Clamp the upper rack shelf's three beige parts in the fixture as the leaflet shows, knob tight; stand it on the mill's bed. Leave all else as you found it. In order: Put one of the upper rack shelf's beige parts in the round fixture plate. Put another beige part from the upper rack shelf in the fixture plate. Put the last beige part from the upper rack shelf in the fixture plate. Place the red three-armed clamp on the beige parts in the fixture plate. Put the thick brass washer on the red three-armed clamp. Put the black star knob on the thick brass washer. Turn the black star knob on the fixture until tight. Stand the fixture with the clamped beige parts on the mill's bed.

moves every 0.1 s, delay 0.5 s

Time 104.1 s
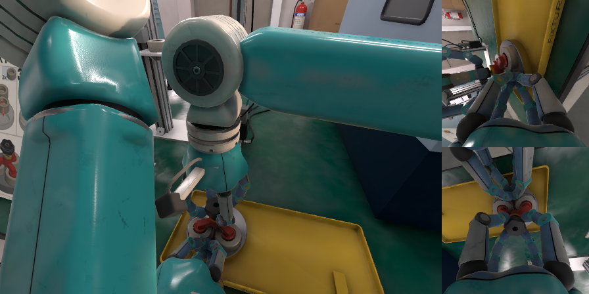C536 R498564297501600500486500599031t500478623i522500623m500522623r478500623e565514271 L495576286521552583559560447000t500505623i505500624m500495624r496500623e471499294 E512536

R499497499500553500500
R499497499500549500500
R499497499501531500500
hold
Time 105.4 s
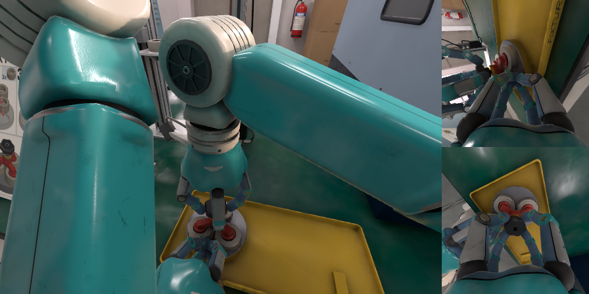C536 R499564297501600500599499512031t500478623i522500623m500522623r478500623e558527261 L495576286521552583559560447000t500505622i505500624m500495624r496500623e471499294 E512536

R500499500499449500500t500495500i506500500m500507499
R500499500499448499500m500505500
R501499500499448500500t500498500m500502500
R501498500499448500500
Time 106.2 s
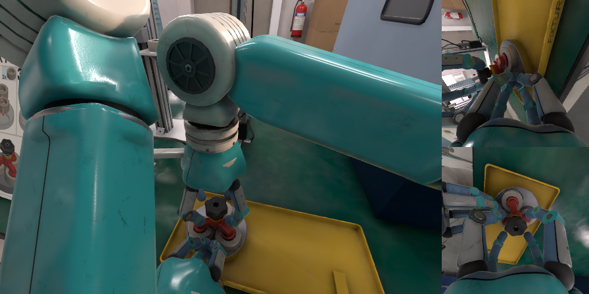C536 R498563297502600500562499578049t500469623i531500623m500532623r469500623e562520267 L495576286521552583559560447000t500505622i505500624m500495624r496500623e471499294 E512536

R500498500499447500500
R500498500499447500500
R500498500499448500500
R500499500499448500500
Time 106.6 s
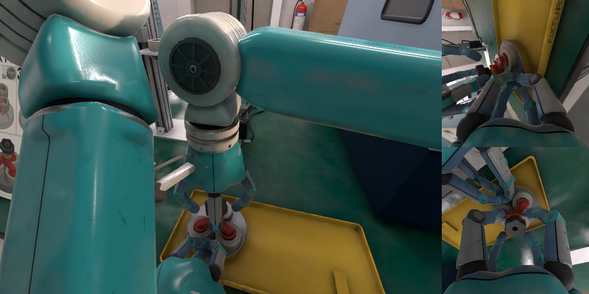C536 R498563297502600501477500597050t500468623i531500623m500532623r469500623e566511273 L495576286521552583559560447000t500505622i505500624m500495624r496500623e471499294 E512536

R500499500500448500500
R500498499500448500500
R500498499499448500500
R500498500499448500500
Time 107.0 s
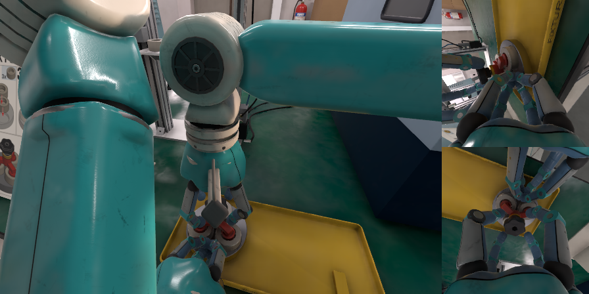C536 R498563297501600500420501560050t500468623i531500623m500532623r469500623e566507276 L495576286521552583559560447000t500505623i505500624m500495624r496500623e471499294 E512536

R500499500500448500500
R500498500500447500500
R500498500499447500500
R500498500499448500500e499487504
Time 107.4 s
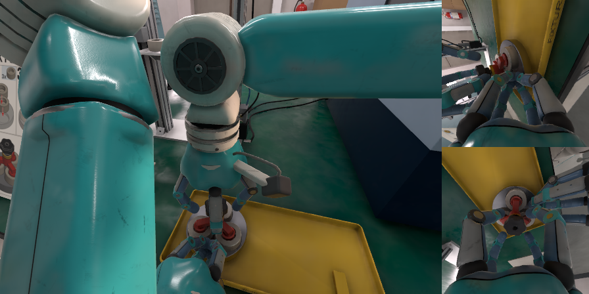C536 R498563297501600500403501476050t500468623i531500623m500532623r469500623e567501279 L495576286521552583559560447000t500505623i505500624m500495624r496500623e471499294 E512536

R500499499499448500500
R500498500500447500500
R500498500500447500500
R501499500499451500500
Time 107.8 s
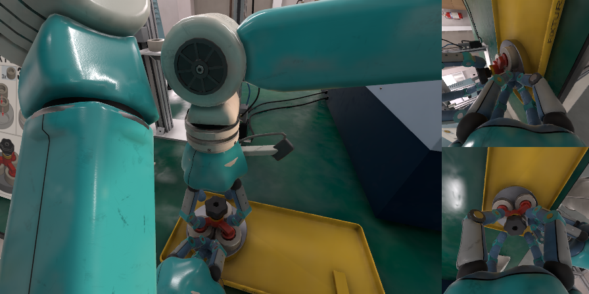C536 R498563297501600500441501419050t500468623i531500623m500532623r469500623e566497280 L495576286521552583559560447000t500505622i505500624m500495624r496500623e471499294 E512536

R500499499499470500500
R500498500500489500500
hold
hold
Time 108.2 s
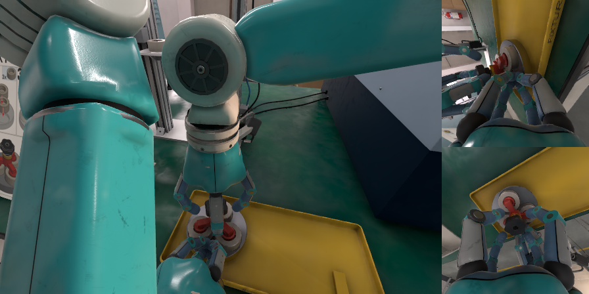C536 R498563297502600500517500401050t500468623i531500623m500532623r469500623e566493281 L495576286521552583559560447000t500505623i505500624m500495624r496500623e471499294 E512536

R500499500500497500500t500503500i495500500m500497500r504500500
R500499500500494500500t500511500i488500500m500489500r512500500
R500498499500497500500t500511500i487500500r512500500
R499498499500506500500t500511500i487500499m500489500r512500499
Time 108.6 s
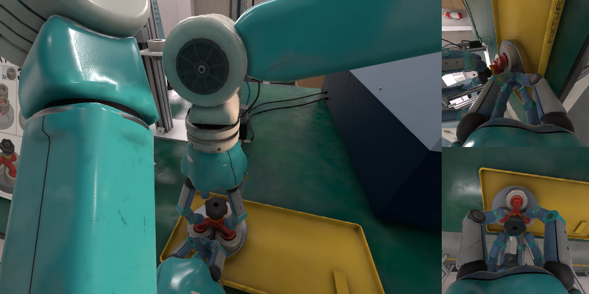C536 R498563297502600500560499420050t500468623i531500623m500532623r469500623e565491282 L495576286521552583559560447000t500505623i505500624m500495624r496500623e471499294 E512536

R500499500500525500500t500499500i499500499m500491500r500500499
R500499499501543500500t500512494i480500490m500483492r520500490
R500499499501552500500t500524486i465500476m500468479r535500477
R499499500501554500500t500533478i456500464m500460466r544500465e501506498
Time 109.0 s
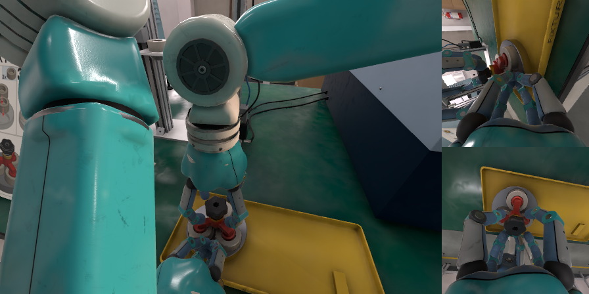C536 R498563297502600500563499423044t500472623i528500624m500529623r472500623e565491282 L495576286521552583559560447000t500505622i505500624m500495624r496500623e471499294 E512536

R500498500501554500500t500531479i457500466m500461468r542500466
R500498500500554500500i458500466m500461469r542500467
R500498500500554500500
R500497500501554500500
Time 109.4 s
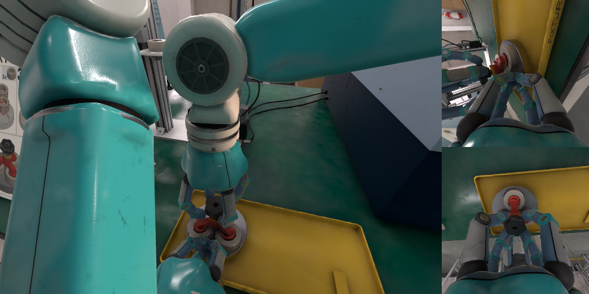C536 R498563297502600500524500403032t500476623i523500624m500522624r477500623e566493281 L495576286521552583559560447000t500505622i505500624m500495624r496500623e471499294 E512536

R500497500501554500500
R500498500501553500500
R500497500501553500500e500507497
R500497499500554500500
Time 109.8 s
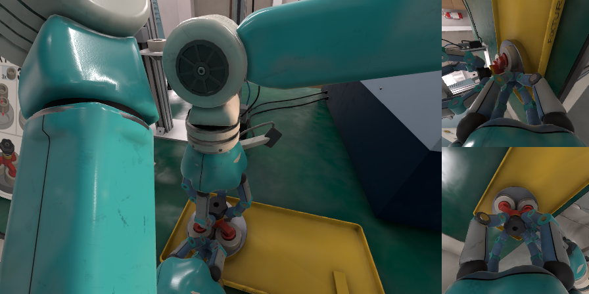C536 R498563297501600500454500411031t500478622i522500623m500522622r478500623e566496280 L495576286521552583559560447000t500505623i505500624m500495624r496500623e471499294 E512536

R499498499500554500500
R499498499501554500500
R500497499501553500500
R500497499500552500500
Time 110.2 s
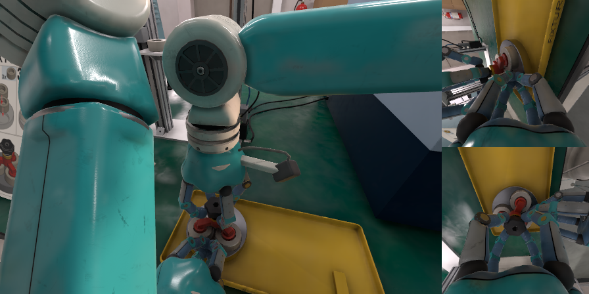C536 R498564297501600500402501482031t500478622i522500623m500522622r478500623e567502278 L495576286521552583559560447000t500505623i505500624m500495624r496500623e471499294 E512536

R499497499500553500500
R499497499501553500500
R499497499501553500500
R499497499500554500500e495512492
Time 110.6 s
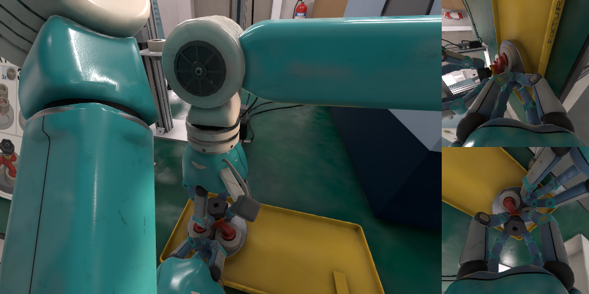C536 R498564297501600500419501559031t500478622i522500623m500522622r478500623e567508275 L495576286521552583559560447000t500505622i505500624m500495624r496500623e471499294 E512536

R499497499500554500500
R499497499501553500500
R499497499501553500500
R499497499500554500500
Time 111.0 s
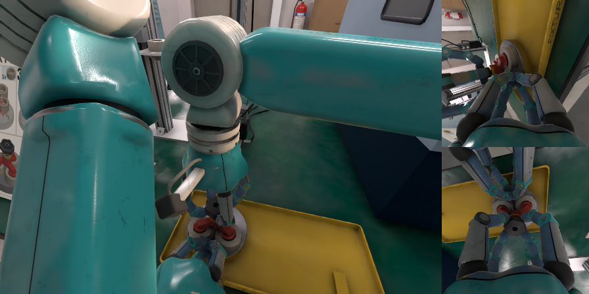C536 R498564297501600500476500597031t500478622i522500623m500522622r478500623e566513272 L495576286521552583559560447000t500505622i505500624m500495624r496500623e471499294 E512536

R499497499500554500500i458499467r542499467
R499497499501550500500e490511489
R499497499501531500500
hold
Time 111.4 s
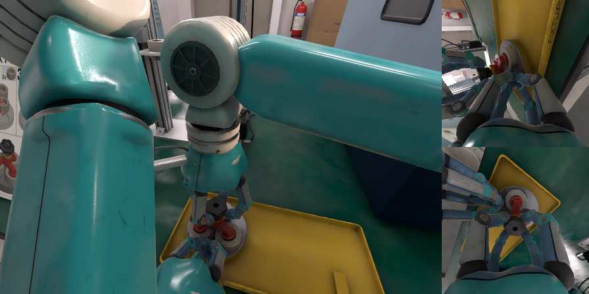C536 R499564297501600500562499578031t500478622i522500623m500522622r478500623e563521266 L495576286521552583559560447000t500505622i505500624m500495624r496500623e471499294 E512536

R499497499500501500500
hold
Rt500524487i466499478m500467479r534499478
R499497499500499500500t500509497i487500495m500487495r513500495
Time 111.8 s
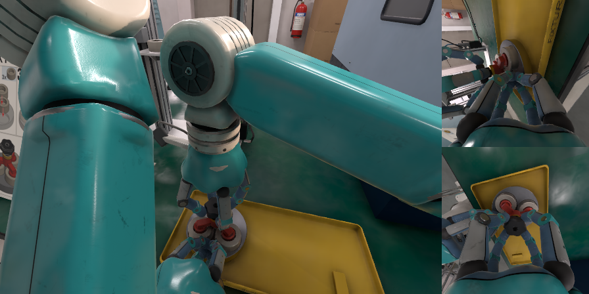C536 R499564297501600500599499515031t500478622i522500623m500522622r478500623e559526261 L495576286521552583559560447000t500505622i505500624m500495624r496500623e471499294 E512536

R499497499500497500500t500499500i501500500m500501500r499500500
R499497499500496500500t500498500i502500500m500502500r498500500
R499498500500492500500t500497500i502500500m500502500r497500500
R499498500500475500500t500496499i503500499m500503499r497500499
R500498500499457500500t500494500i507500499m500506499r493500500
R501499500499449499500m500507499r494500500
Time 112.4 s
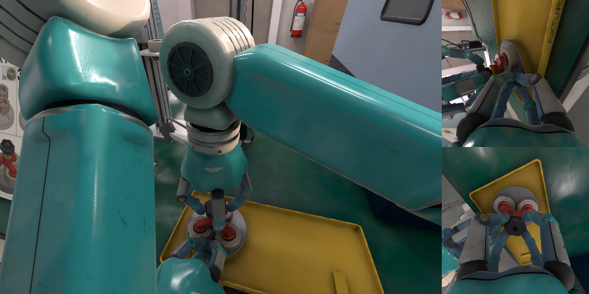C536 R499564297501600500599499512032t500477623i522500623m500523623r477500623e559526261 L495576286521552583559560447000t500505622i505500624m500495624r496500623e471499294 E512536

R501499500500448500500t500497501m500505500
R500499500499447500500m500502500e509484514
R501499500499447500500t500499500
R501498500499448500500
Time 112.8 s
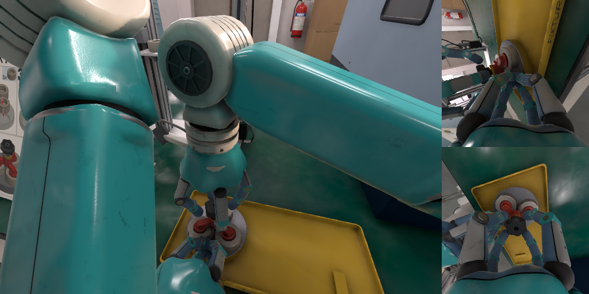C536 R498564297501600500592499539041t500473622i526500623m500527623r474500623e561523264 L495576286521552583559560447000t500505622i505500624m500495624r496500623e471499294 E512536

R500498499500448500500
R499498499500448500500
R500499500499448500500
R500499500499447500500
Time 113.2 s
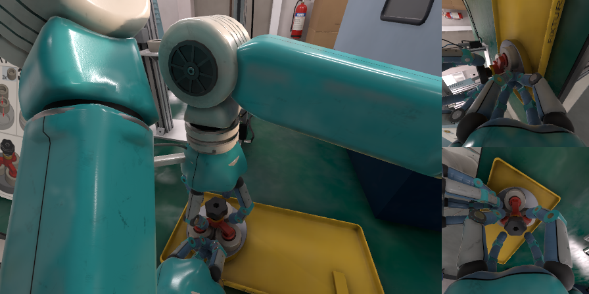C536 R498564297501600500545499589050t500469623i532500623m500532623r468500623e563518269 L495576286521552583559560447000t500505622i505500624m500495624r496500623e471499294 E512536

R500498500499447500500
R500498500499447500500
R501499500500448500500e501485507
R500498500500449500500
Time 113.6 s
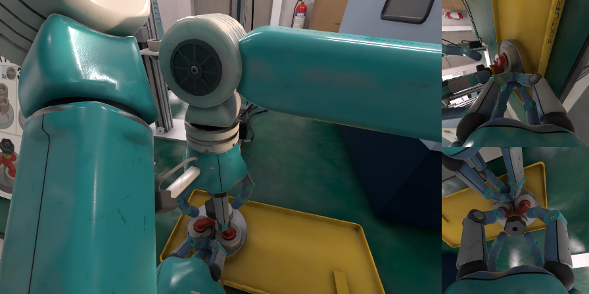C536 R498563297501600500468500595050t500469623i532500623m500532623r468500623e566511273 L495576286521552583559560447000t500505622i505500624m500495624r496500623e471499294 E512536

R500498500499448500500
R500499500499448500500
R500498500500448500500
R500498499500448500500
